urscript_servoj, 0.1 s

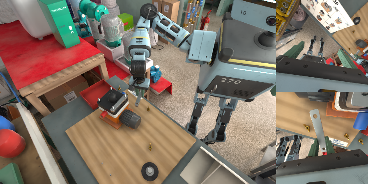R joints 63 123 -64 130 100 -62 9, 228 -523 111, 0 1 -100, 1 -100 -1, 21. L joints 150 0 -81 59 121 -115 69, 431 -20 479, 0 0 -100, 0 -100 0, 110. Torso joints 447. Base. Camera 782 -348 772, -64 -22 -74, -28 96 -3
servoj([1.1017, 2.1452, -1.1197, 2.2639, 1.7422, -1.0774, 0.1628]) # right
rq_move(206) # right
servoj([2.6163, 0.0048, -1.4145, 1.0285, 2.1105, -2.0087, 1.2028]) # left
rq_move(0) # left
set_torso([0.447])
set_base([0.000, 0.000, 0.0000])

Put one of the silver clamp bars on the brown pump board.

servoj([1.0439, 2.0651, -1.2162, 2.2583, 1.5924, -0.9568, 0.1930]) # right
rq_move(255) # right
servoj([2.6162, 0.0054, -1.4145, 1.0293, 2.1108, -2.0087, 1.2031]) # left
set_base([0.000, 0.000, -0.0001])
